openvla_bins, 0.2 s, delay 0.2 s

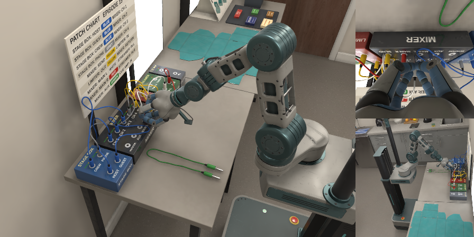R -114 -11 1178, -68 33 65, -70 -5 -71, 7, tips 0 -7 157, 11 0 158, 0 19 156, -18 0 156. Base. Camera 1758, 2 -73 -68

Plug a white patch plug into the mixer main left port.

125 130 126 128 128 128 0 128 128 128 128 128 128 128 128 128 128 128 128 128 128 128
